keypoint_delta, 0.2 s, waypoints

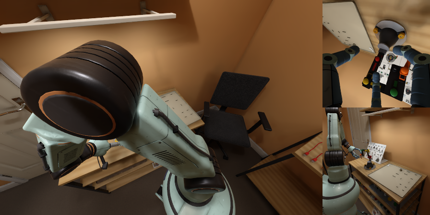R -256 546 259, 19 75 64, -98 11 17, 77, tips 0 -47 147, 40 23 147, -40 23 146. Base. Head -48 48. Camera 1553, 0 74 67, 100 0 0

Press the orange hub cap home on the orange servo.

R496488501491530465492494505t500500500i500500500m500500500 B500500500 E501500
